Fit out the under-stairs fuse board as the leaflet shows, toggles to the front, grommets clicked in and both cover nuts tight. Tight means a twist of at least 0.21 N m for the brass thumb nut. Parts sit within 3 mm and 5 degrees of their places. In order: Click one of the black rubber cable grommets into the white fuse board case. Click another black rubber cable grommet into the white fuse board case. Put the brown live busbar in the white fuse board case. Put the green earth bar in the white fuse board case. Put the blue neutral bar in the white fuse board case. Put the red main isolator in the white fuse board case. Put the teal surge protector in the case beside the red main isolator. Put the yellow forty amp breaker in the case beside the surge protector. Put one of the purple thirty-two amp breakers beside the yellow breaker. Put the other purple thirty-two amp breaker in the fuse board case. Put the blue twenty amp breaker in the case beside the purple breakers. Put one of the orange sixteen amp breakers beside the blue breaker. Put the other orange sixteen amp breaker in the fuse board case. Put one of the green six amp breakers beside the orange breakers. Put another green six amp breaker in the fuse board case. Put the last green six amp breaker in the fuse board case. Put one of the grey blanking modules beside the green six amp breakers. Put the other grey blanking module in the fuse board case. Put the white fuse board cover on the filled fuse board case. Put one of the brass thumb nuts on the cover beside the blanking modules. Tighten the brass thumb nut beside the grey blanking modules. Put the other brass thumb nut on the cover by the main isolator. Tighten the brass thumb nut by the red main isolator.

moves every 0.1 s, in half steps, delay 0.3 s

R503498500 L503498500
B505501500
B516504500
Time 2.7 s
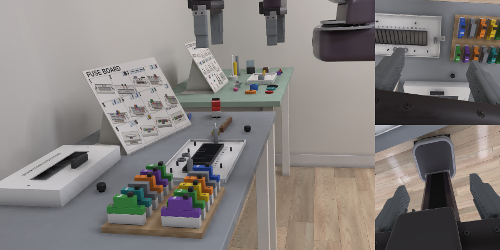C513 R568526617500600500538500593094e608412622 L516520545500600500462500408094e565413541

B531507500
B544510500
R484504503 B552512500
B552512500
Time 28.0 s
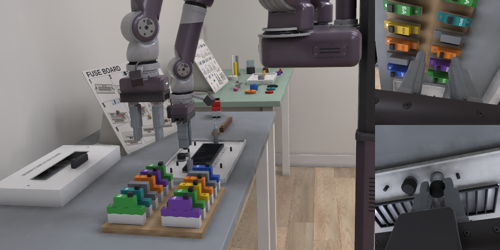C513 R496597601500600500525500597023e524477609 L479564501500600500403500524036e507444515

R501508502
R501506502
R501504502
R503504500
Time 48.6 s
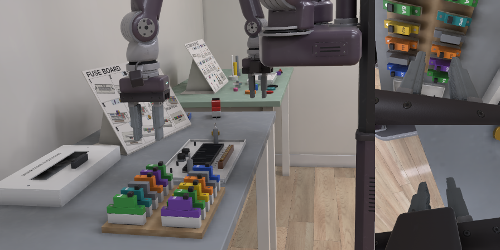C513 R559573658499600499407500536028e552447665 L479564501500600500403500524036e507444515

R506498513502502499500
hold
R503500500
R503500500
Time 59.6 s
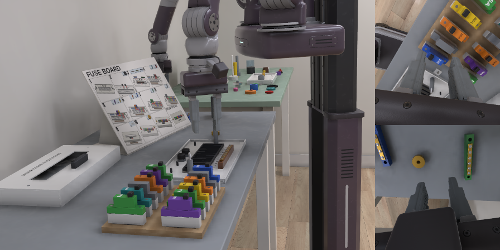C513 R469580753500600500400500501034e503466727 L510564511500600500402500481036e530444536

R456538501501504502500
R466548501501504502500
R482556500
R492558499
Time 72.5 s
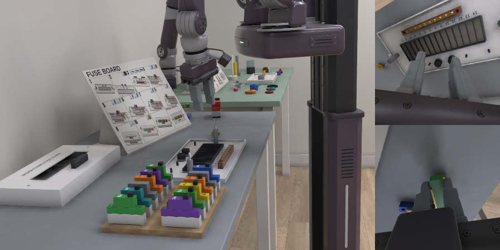C513 R479595748499600500483500598020e503475728 L511563579510597524428524435036e518439569

R523498487500528500500 L499504554509490495500
R527496485500530500500 L499504554509490495500
R529496485500530500500 L502504554508490493500
R534498481500528500500 L503506555509492495500
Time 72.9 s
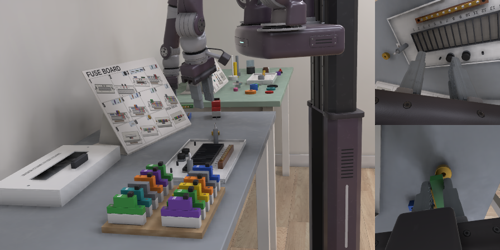C513 R483595746500600500504500600020e504473728 L511563591512595528435529429036e517440576

R538498477500526500500 L505506554509492495500
R544496472500524500500 L504504553509492495500
R546496470499522498500 L502504554509492495500
R546498468497520500500 L502506557509494495500e489516533
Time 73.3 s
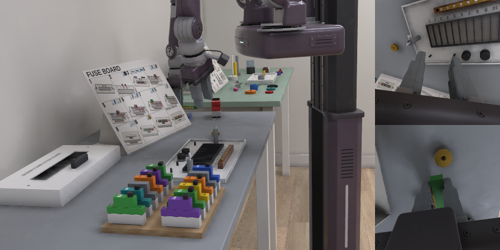C513 R490595743499600500528500596020e506470728 L512565604515593534442536427036e515444585

R542498466496516501500 L502508557509494495500
R536498463496514501500 L501510555510496496500
R531498457494510502500 L501510555510496496500
R529498451491506502500 L502510554509494495500
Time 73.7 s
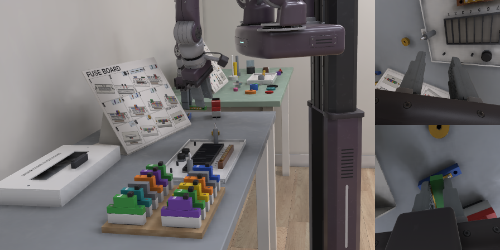C513 R499595737499600500543501590020e510469727 L512566616517590540448542426036e514447592

R525496449490502504500 L502510554510494494500
R520496447488500505500 L502510554510494494500
R519498446487498506500 L502510557510496494500
R518500444486496505500 L503510555510496496500
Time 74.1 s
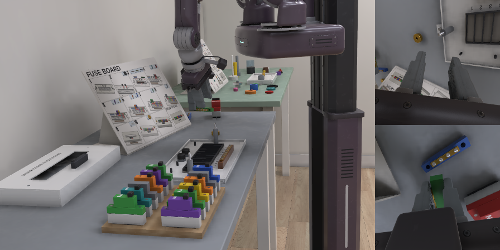C513 R504595729498600496548505588020e516469722 L512569626519588544452548426036e513450597

R516500446484494506500 L502508554510494496500
R515498447483496507500e522506486 L504508553509494495500
R511496445481496509500e516506494 L505508554510496494500
R509496444480496510500e513506497 L504508553509496495500e495522531
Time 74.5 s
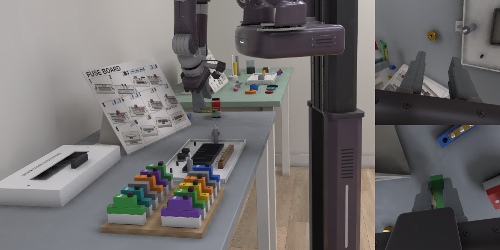C513 R508595718494599487547514587020e523470714 L513571638521584550457554428036e513455604

R506494444477496513500e513510502 L502506551509496495500
R504494444474496512500 L502508551509496495500
R502496445474496512500 L504512553510496494500
R501494446472496514500e497520521 L505516551510496494500
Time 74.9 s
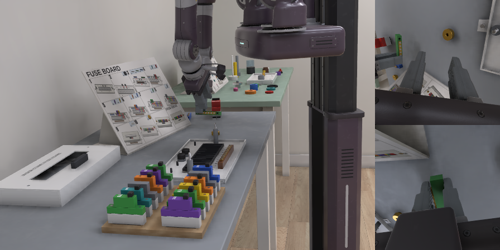C513 R510594705488595472542530585020e528472712 L514574651523579556463561430036e512461613

R500492449472496514500 L510522547509496495500
R500492449472496514500 L510528545506496495500
R502494453474496512500e493526525 L513528539506496495500e500524518
R501496459478498511500 L512526532506496498500
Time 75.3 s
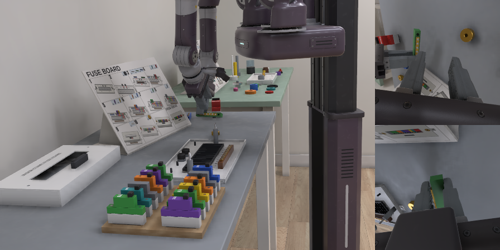C513 R510594694480587454536550579020e528475715 L515577662526575561468566432036e513467619

R501496467481498509500 L508524525504498499500
R500496473485498508500 L509520519504498499500
R501498480490500506500e495516512 L506512510
R502498487494500502500 L505506506
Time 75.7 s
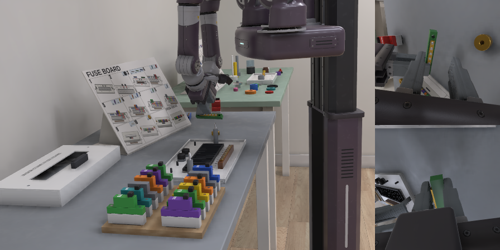C513 R509593686475577441530564571020e527479717 L517582670527572564472569434036e513473623

R503498492
hold
R503498497
hold
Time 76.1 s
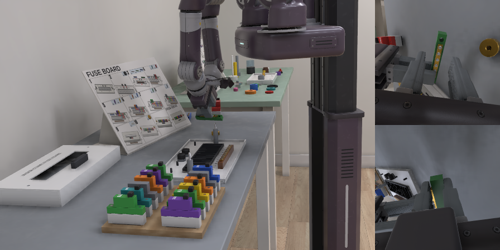C513 R509593682473571435527571566020e526483719 L518586673527571565473571435036e514477625

R502498499498500501500
hold
L500498497
L502500496
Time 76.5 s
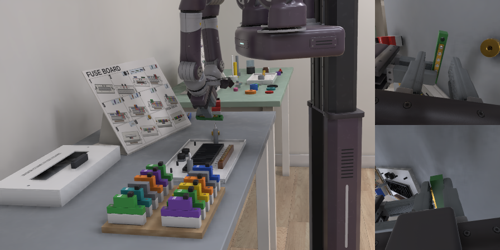C513 R509593682473570435527571565020e526483719 L518586673527571565473571435036e514477625

L502500496
hold
hold
L504502502
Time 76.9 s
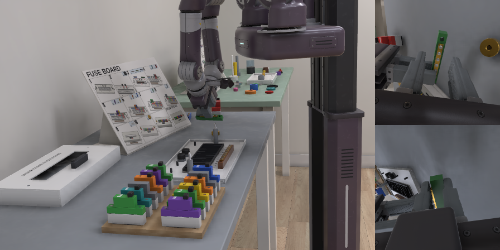C513 R509593682473570434527571565020e526483719 L518586673527571565473571435036e514477625

L505506506
L505510509
L506512510
L508514512
L509516513
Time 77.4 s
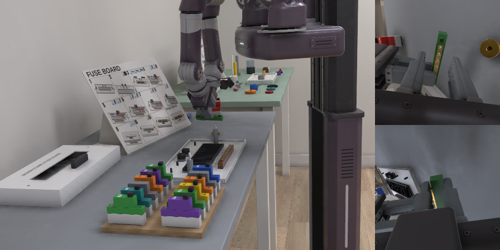C513 R509593682473570434527571565020e526483719 L518587673527571565473571435036e514478626

L509516513
L509514513
L506512510
L505508509
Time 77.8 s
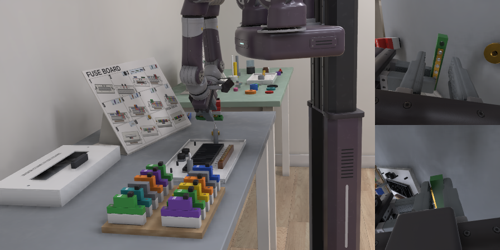C513 R509593682473570434527571565020e526483719 L519590676527571565473571435036e515482628

hold
hold
hold
L502498499502500499463
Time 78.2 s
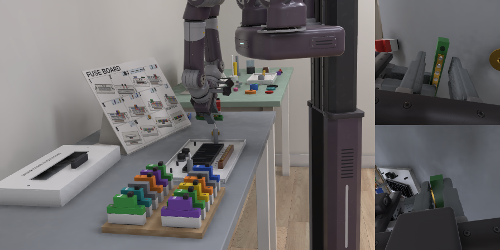C513 R509593682473570434527571565020e526483719 L520593679527571565473571435036e516485630

hold
L502500499500500500500
L502498499
hold
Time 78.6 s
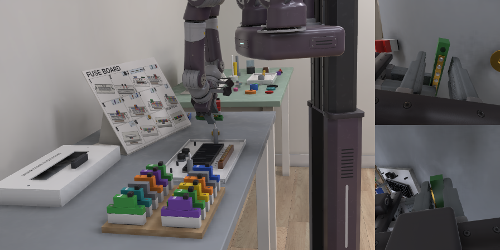C513 R509593682473570434527571565020e526483719 L521593679527571566473571435023e516485630

hold
R502500499501500502520
hold
hold
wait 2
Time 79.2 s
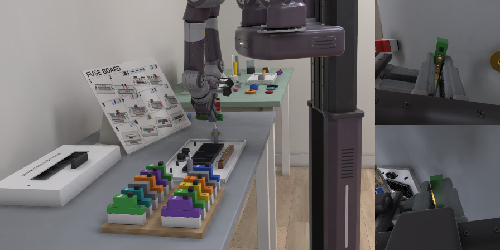C513 R509593682472570434526571565030e526483719 L520593679527571566473571435013e516485630

hold
hold
hold
R502498496
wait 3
R501496502
R503492503
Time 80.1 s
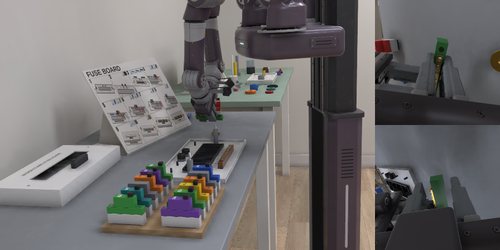C513 R509593682472570435526571565040e526483719 L521593679527571565473571435013e516485630

R505488506
R506486510
R509480516
R513476521
R514472525
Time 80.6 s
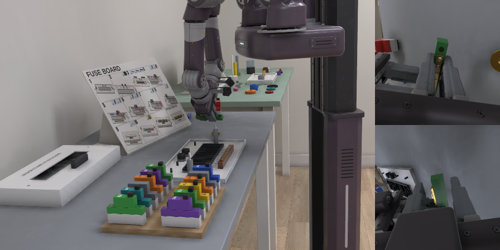C513 R510592683472570435526571565040e527482720 L520593679527571565473571435013e516485630

R512470526
R511470525
R513470523
R513472523502498499500 L500498497499498498500
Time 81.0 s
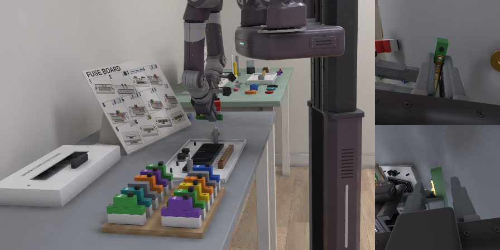C513 R512587687472570435526571565040e530477723 L521593679527571565473571435013e516485630

R509474529506496500500 L500498497496496498500
R508478533510490505500 L499498496493494498500
R506484532515486508500 L498498494492492497500
R502490530518484508500 L496498493489490494500
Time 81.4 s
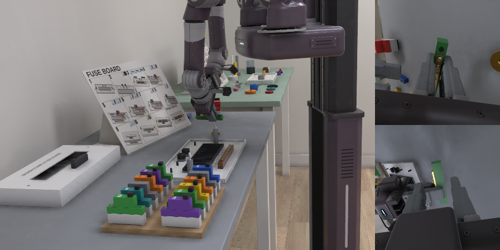C513 R514581693472571435526571566040e534471725 L520593679527571565474571434013e516485630

R501494526518482508500 L498498491485486492500
R500498527518482508500 L496498490482482492500
R501498528519482507500 L495500491481482493500
R501496526518482505500 L495500491481480493500
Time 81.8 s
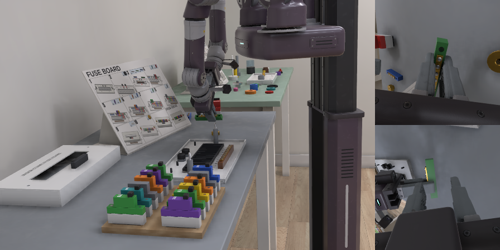C513 R515578700474576440517565574040e536466725 L520593678526574562480567429013e516483631

R500496524518482505500 L494498490481480493500
R499498523517482507500 L495498488481480493500
R500498524517480507500 L496498490481480493500
R500496524518480505500 L496498490481478493500
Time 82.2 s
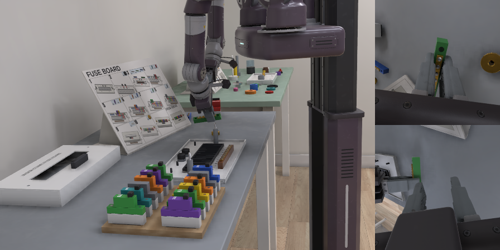C513 R515577707478582448502554584040e536462723 L518593676522581554496556417013e517479633

R500496527518480505500 L494498490482478495500
R500496527517480504500 L494498490482478495500
R500496527517480504500 L495498488482478495500
R500496527517480504500 L495498488483478496500
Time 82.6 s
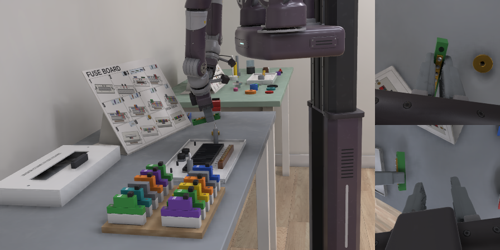C513 R514577712481587454489544589040e536460722 L517593675519587546510545411013e518476635

R501496526517480504500 L495498488485478498500
R500496524515480502500 L495498486483476499500
R499498523515480502500 L495498486482476497500
R497498521515478502500 L495498486485476498500
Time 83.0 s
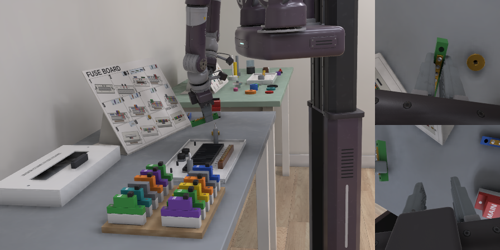C513 R514577718484592464472531591040e535458720 L515593672515592536528531409013e519473638

R496498520515478502500 L494498484485476498500
R495498518513478502500 L494498484486476499500
R495498518513478502500 L495498483486476499500
R495500518513478502500 L495498483486474499500
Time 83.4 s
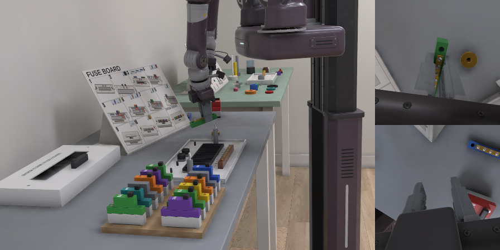C513 R514577723487595471459522589040e535457719 L514593670511595528543521412013e519471640

R492500518513476502500 L497498481486474499500
R489500515511476501500 L496498480487474501500
R488500513511476501500 L494500478489474502500
R489500512510476502500 L494500476489474502500
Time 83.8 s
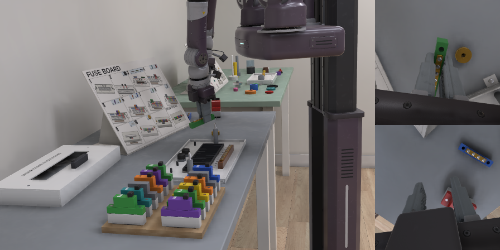C513 R512577727490597478445513583040e533456718 L513593667508598520559511420013e518469642

R491502511510476502500 L495500473489474502500
R491502511508476501500 L495500473490472501500
R488500511508476501500 L495500473490472501500
R487502509508474501500 L494498468490472501500
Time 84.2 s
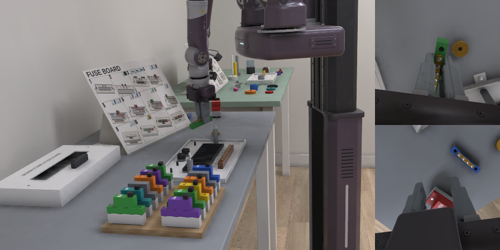C513 R509577731493598484429506571040e531457718 L511593662504599511574504433013e518468644

R488504508508474501500 L491498463489472502500
R487504506508476501500 L491500457491474502500
R487502506507476502500 L489500454491476502500
R487504506506478500500 L492502454494482502500
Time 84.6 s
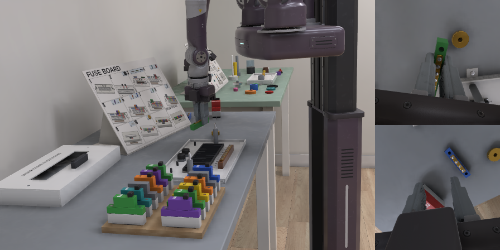C513 R507578733495599488419503558040e529458717 L509593657502600506585501448013e516467644

R487500506506480500500 L494498457497488503500e493500474
R488502505506480500500 L496498456498492501500
R488502505507476499500 L498498449500494500500
R487502506507476499500 L496498447501494502500
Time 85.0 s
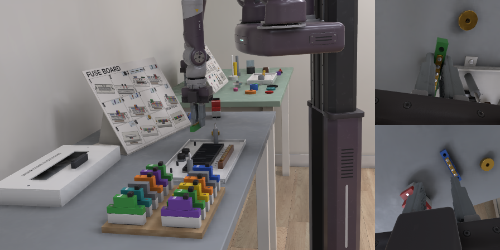C513 R503579735497600493409500542040e525459717 L506593648500600500593500464013e512467640

R487510506507476499500 L494502444500494500500
R488516508506476500500 L494500444500494500500
R488524508504476499500 L494500447500494500500
R491530505504482499500 L493500450498494501500
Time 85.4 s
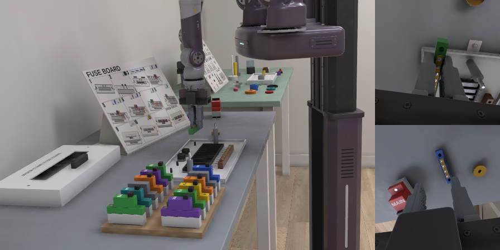C513 R501580736498600496404499528040e524460716 L505593640500600501595500468013e512467633

R494532502 L493500453497494500500
R499530498503498500500 L494502460499494498500
R500524497 L496506471500496500500
R503516497 L498510483
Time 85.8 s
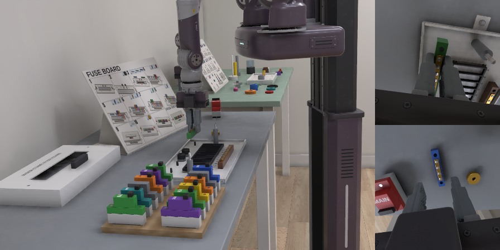C513 R498585738499600499401500512040e521465717 L503594629500600501596500472013e511467623

R503508497 L500510494
R502504499 L503506497
hold
R502498499
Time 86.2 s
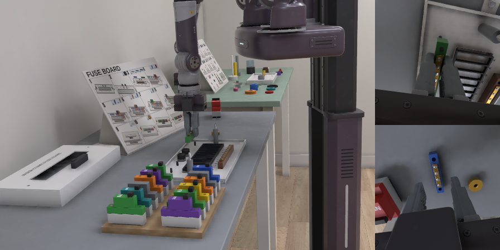C513 R497591738500600500401500511040e519471718 L501595623500600500597500475013e509469618

hold
hold
L503502500
L503506500
L502508499
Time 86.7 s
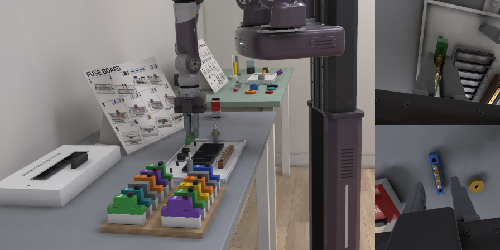C513 R497592738500600500401500511040e519471718 L501596623500600500597500475013e509469618

L500508500
L502508499
L503508497
L503508497
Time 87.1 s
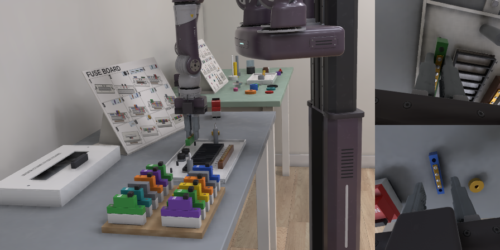C513 R497592738499600500401499511040e519471718 L501597623500600500597500475013e509471618

L502506499
L502506499
L502506499
L500506497
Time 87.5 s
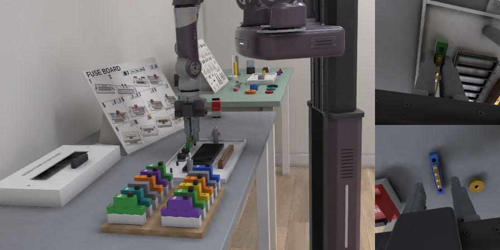C513 R497592738499600500401499511040e519471718 L501599623500600500597500475013e509473618

L500504497
L502504499
L503506497
L503506497
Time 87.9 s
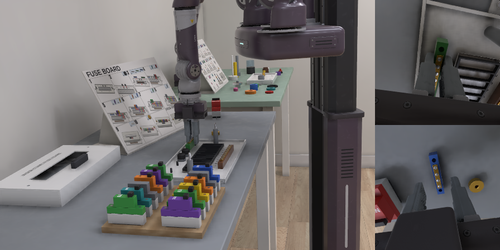C513 R497592738499600500401499511040e519471718 L501601623500600500597500475013e509475618

L502506499
L502506499
L502506499
L502498499
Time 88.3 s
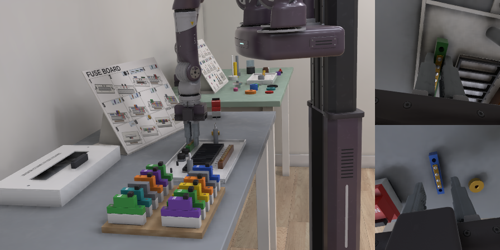C513 R497592738499600500401499511040e519471718 L501603623500600500597500475013e509476618

hold
hold
hold
hold
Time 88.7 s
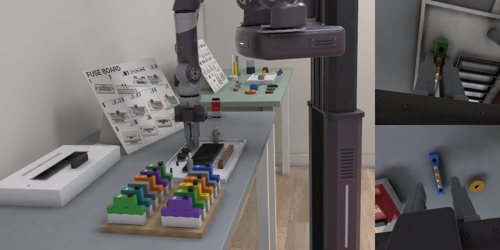C513 R497592738499600500401499511040e519471718 L501603623500600501597500475013e509477618

hold
L503500497
L503502497
L503504497
L503506497
hold
